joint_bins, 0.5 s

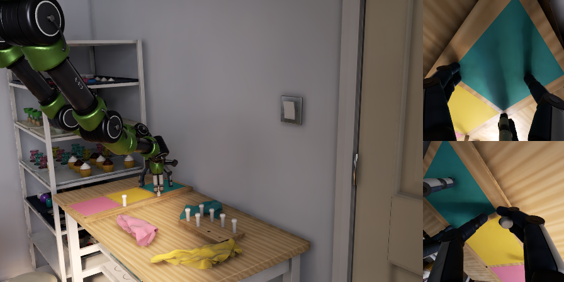R joints -30 32 40 54 -35 109, 610 163 830, 13 23 -96, -41 -87 -27, 16, tips 0 -19 146, 12 13 145, -12 16 146. L joints 10 29 47 -142 57 -70, 658 262 812, 0 1 -100, 71 -70 0, 112, tips 0 64 146, 12 -65 146, -12 -65 146. Torso joints 721. Base. Camera -204 -1303 1383, 59 78 -21, 80 -60 -3

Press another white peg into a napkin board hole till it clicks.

129 124 133 127 126 129 69 128 128 128 128 132 129 128 130 129 128 128 128 128 128 128 192 128 133 127 128 123 127 128 125 126 128 128 128 128
